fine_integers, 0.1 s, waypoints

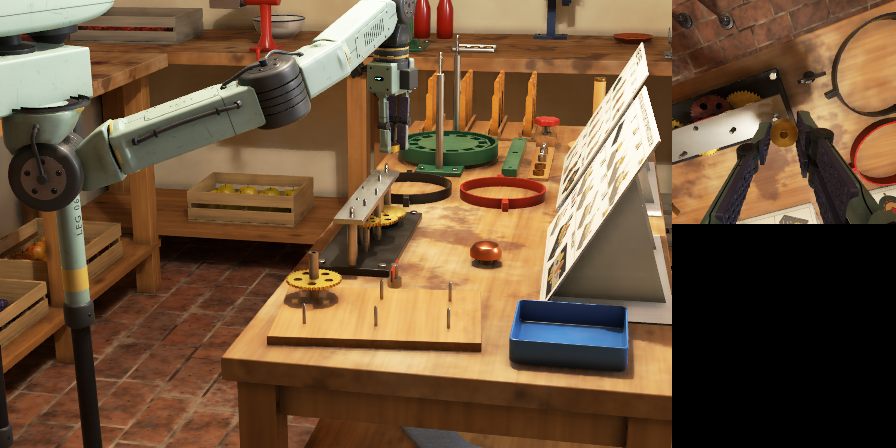R 494 567 149, 0 0 -100, -2 100 0, 27. Base. Camera 1512 -1152 603, -53 80 -29, 84 55 -1
49446,56718,14902,-239,31395,-58,2700,0,0,0

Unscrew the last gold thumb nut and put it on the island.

49458,58521,14402,3380,31202,-38,35,-33,-11,-1
